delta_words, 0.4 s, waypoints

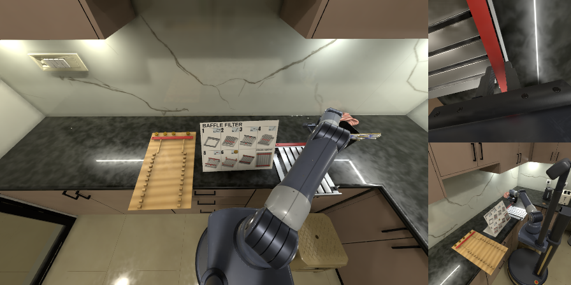R 592 705 552, 0 100 0, -3 0 100, 21. Base. Head 0 52. Camera 787, 0 78 62, 100 0 0

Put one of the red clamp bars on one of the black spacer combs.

R left 2 up 1 close 21 B500500500 E500500
